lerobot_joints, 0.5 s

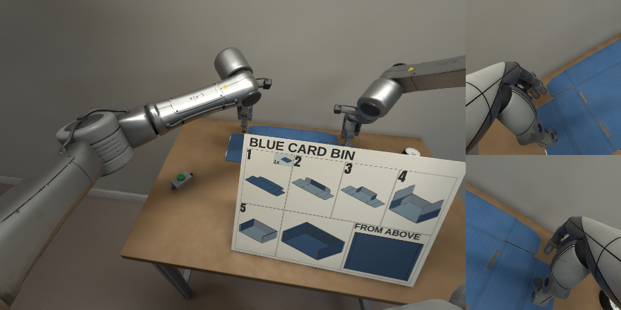R joints 93 78 -121 86 -100 40 -117, 624 -487 878, -16 2 -99, 87 -46 -15, 29, tips 14 19 125, 17 81 124, 7 47 80, -11 44 71. L joints 76 12 -63 75 53 -78 61, 701 -148 944, -21 -5 -98, -94 28 19, 68, tips 12 -11 134, 25 -94 136, 6 -95 135, -11 -95 131. Torso joints 708. Base. Head -9 47. Camera 136 -16 1406, 67 -10 -73, -15 -99 0
{"right_j1.pos": 92.6, "right_j2.pos": 77.9, "right_j3.pos": -121.1, "right_j4.pos": 86.0, "right_j5.pos": -100.3, "right_j6.pos": 40.0, "right_j7.pos": -116.7, "right_grip.pos": 28, "right_thumb_x.pos": 14.3, "right_thumb_y.pos": 19.2, "right_thumb_z.pos": 124.5, "right_index_x.pos": 16.7, "right_index_y.pos": 80.9, "right_index_z.pos": 124.4, "right_middle_x.pos": 7.0, "right_middle_y.pos": 47.0, "right_middle_z.pos": 79.9, "right_ring_x.pos": -10.8, "right_ring_y.pos": 43.8, "right_ring_z.pos": 71.0, "left_j1.pos": 75.8, "left_j2.pos": 12.2, "left_j3.pos": -63.0, "left_j4.pos": 75.3, "left_j5.pos": 53.2, "left_j6.pos": -77.5, "left_j7.pos": 61.1, "left_grip.pos": 65, "left_thumb_x.pos": 12.0, "left_thumb_y.pos": -10.7, "left_thumb_z.pos": 134.1, "left_index_x.pos": 24.6, "left_index_y.pos": -94.2, "left_index_z.pos": 135.8, "left_middle_x.pos": 6.3, "left_middle_y.pos": -95.0, "left_middle_z.pos": 135.3, "left_ring_x.pos": -11.1, "left_ring_y.pos": -94.8, "left_ring_z.pos": 131.2, "t1.pos": 708.2, "forward.pos": 0.0, "left.pos": 0.0, "turn_left.pos": 0.0, "pan.pos": -8.6, "tilt.pos": 47.0}

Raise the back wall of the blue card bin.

{"right_j1.pos": 90.9, "right_j2.pos": 77.1, "right_j3.pos": -121.1, "right_j4.pos": 84.7, "right_j5.pos": -101.2, "right_j6.pos": 38.6, "right_j7.pos": -115.8, "right_grip.pos": 29, "right_thumb_x.pos": 14.3, "right_thumb_y.pos": 18.2, "right_thumb_z.pos": 122.5, "right_index_x.pos": 16.7, "right_index_y.pos": 81.9, "right_index_z.pos": 123.4, "right_middle_x.pos": 6.4, "right_middle_y.pos": 47.1, "right_middle_z.pos": 80.3, "right_ring_x.pos": -10.7, "right_ring_y.pos": 43.9, "right_ring_z.pos": 71.4, "left_j1.pos": 79.0, "left_j2.pos": -1.9, "left_j3.pos": -67.1, "left_j4.pos": 49.5, "left_j5.pos": 57.6, "left_j6.pos": -64.6, "left_j7.pos": 51.9, "left_grip.pos": 56, "left_thumb_x.pos": 12.1, "left_thumb_y.pos": -11.2, "left_thumb_z.pos": 133.1, "left_index_x.pos": 24.6, "left_index_y.pos": -92.6, "left_index_z.pos": 134.8, "left_middle_x.pos": 6.3, "left_middle_y.pos": -90.0, "left_middle_z.pos": 135.3, "left_ring_x.pos": -11.1, "left_ring_y.pos": -91.8, "left_ring_z.pos": 131.2, "t1.pos": 707.2, "forward.pos": 0.1, "left.pos": -0.2, "turn_left.pos": 0.0, "pan.pos": -8.6, "tilt.pos": 47.0}
